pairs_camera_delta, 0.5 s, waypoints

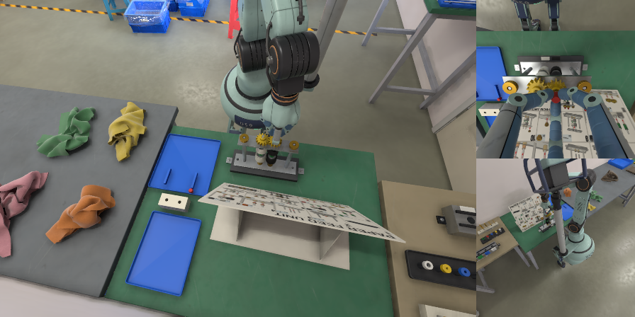R 108 -68 624, 3 48 88, 76 56 -33, 10, tips 0 -12 145, 11 7 145, -12 7 145. Base. Camera 1484, -3 -48 -88

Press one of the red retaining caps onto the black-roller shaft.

position x=-1 y=+4 z=+5 rotation rx=-0.1 ry=+0.2 rz=+0.2 grip=-10 thumb thumb_x=+0 thumb_y=+9 thumb_z=-5 index index_x=-12 index_y=-4 index_z=-6 middle middle_x=+12 middle_y=-7 middle_z=-6 | base forward=+0 left=+0 turn_left=+0.0
